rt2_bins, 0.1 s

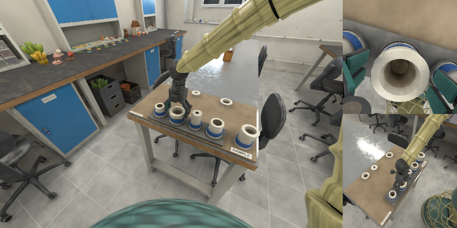R 652 -24 956, 0 0 -100, -46 -89 0, 103. Base. Camera 134 1 1402, 74 1 -67, 2 -100 0

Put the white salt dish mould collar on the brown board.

0 128 128 128 128 128 128 86 128 128 128
